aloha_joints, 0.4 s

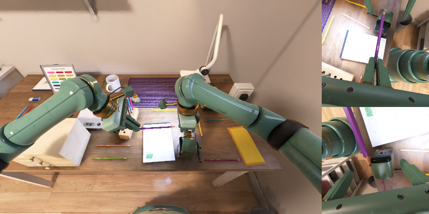R joints 60 23 -64 103 127 -140 37, 384 -86 162, -25 1 -97, 97 -1 -25, 104. L joints 48 41 -48 125 105 -100 11, 386 89 222, 3 -53 -85, -100 -7 1, 6. Torso joints 345. Base. Head 0 50. Camera 141 0 626, 64 0 -77, 0 -100 0
[0.837, 0.724, -0.836, 2.180, 1.837, -1.739, 0.189, 0.05, 1.042, 0.405, -1.124, 1.794, 2.217, -2.448, 0.639, 0.95, 0.345, 0.000, 0.000, 0.000, 0.001, 0.873]

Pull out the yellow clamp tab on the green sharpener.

[0.579, 0.654, -0.838, 1.985, 1.589, -1.547, -0.208, 0.00, 0.979, 0.384, -1.108, 1.757, 2.134, -2.439, 0.592, 0.95, 0.344, 0.000, 0.000, 0.000, 0.001, 0.873]
